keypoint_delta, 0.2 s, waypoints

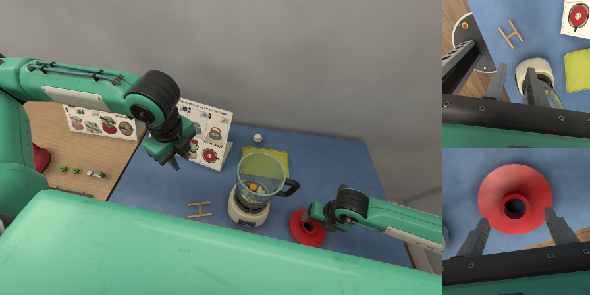R 350 678 140, 0 100 0, 91 0 -41, 79. L -112 401 240, 2 100 0, 60 -1 80, 28. Base. Head 12 54. Camera 1568, 0 82 58, 100 0 0

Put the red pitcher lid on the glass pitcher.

R499521498499499500499500500 L500500500 B500500500 E501500
